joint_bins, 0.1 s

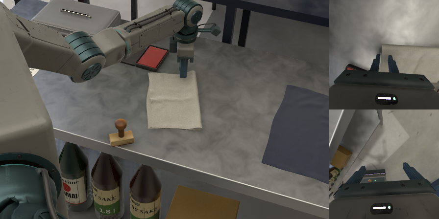R joints 42 0 52 0 -94 0, 724 -239 35, 0 0 -100, 0 -100 0, 110. L joints 39 26 48 20 -89 -41, 665 528 24, 0 0 -100, -41 -91 0, 23. Torso joints 831. Camera 86 -509 975, 33 65 -69, 90 -42 3

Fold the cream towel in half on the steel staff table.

128 128 128 128 128 128 255 128 128 127 128 129 128 53 128
